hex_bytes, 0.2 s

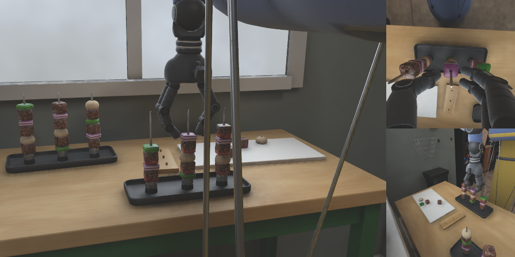R -9 256 956, -1 100 0, -96 -1 -29, 42, tips 0 -33 177, 15 32 178, -15 32 178. Camera 414, 0 26 97, 100 -2 0

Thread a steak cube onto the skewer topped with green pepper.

69C79174C800800800B83800800800800800800800800800
